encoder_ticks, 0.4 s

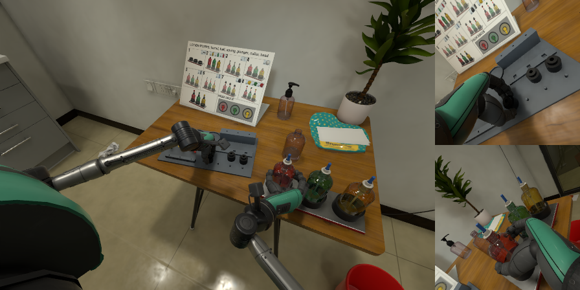R joints 23 3 -64 88 117 86 -12, 502 38 838, 93 27 -25, 28 -96 0, 55, tips 15 9 124, 24 79 125, 6 80 125, -10 40 64, -21 39 57. L joints 25 56 -36 106 27 -62 52, 516 303 777, 0 0 -100, -98 -19 0, 22, tips 15 -28 124, 24 -65 125, 6 -64 125, -10 -41 57, -22 -41 52. Torso joints 249. Base. Head 27 39. Camera 128 39 1303, 61 35 -71, 45 -89 -5
2307,2079,1315,3047,3384,3028,1910,55,15,9,124,24,79,125,6,80,125,-10,40,64,-21,39,57,2334,2686,1641,3253,2354,1346,2640,22,15,-28,124,24,-65,125,6,-64,125,-10,-41,57,-22,-41,52,249,0,0,2048,2354,2491

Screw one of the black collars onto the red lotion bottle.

2307,2079,1315,3048,3384,3028,1910,40,15,23,123,23,70,124,6,72,124,-10,40,59,-20,40,54,2350,2683,1650,3290,2356,1288,2659,7,16,-41,121,23,-58,123,6,-58,122,-10,-42,56,-21,-41,52,249,0,0,2048,2354,2491
